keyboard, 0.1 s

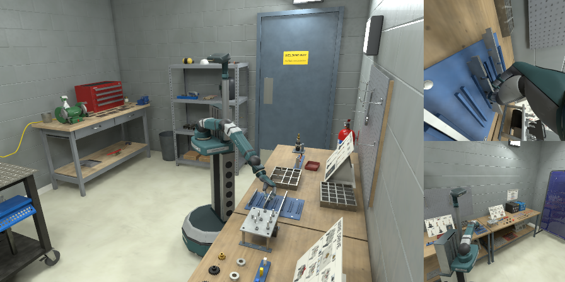R 306 868 1477, -22 85 -49, 91 0 -41, 1, tips 16 39 124, 22 54 126, 4 55 125. Base. Camera 900, -1 32 95, 100 3 0

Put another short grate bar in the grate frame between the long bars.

> r12 x1 index 0 0 -1
